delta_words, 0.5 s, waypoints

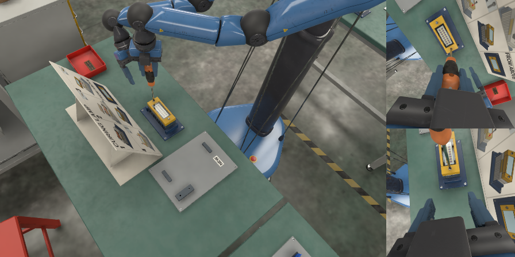R -164 872 705, 37 82 -44, -76 0 -65, 68. L -111 749 630, 2 100 -1, -100 2 2, 31. Base. Camera 1824, 5 88 48, 100 -5 0

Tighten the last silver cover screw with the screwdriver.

R left 1 tipaway 0 L down 2 cw 9 close 30 B500499500
